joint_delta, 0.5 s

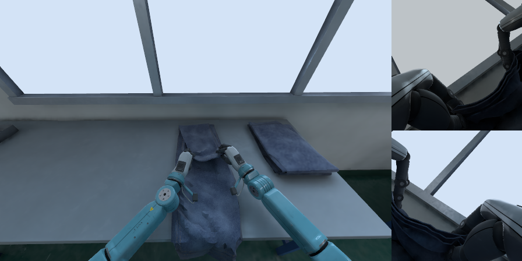R joints 18 25 -29 95 26 1 4, 576 -114 66, 70 43 -57, 53 23 82, 0, tips 12 36 126, 22 50 126, 5 51 126. L joints 17 10 -41 96 -70 -25 85, 556 16 62, 77 -26 -58, -57 12 -82, 0, tips 13 -39 124, 22 -51 126, 3 -48 124. Torso joints 287. Base. Head 0 40. Camera 161 0 551, 77 0 -64, 0 -100 0

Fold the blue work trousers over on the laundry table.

R486499491481495532496500t505520493i498488495m500494497 L491521467486417475599500t505471487i497522490m502507496 B500500500
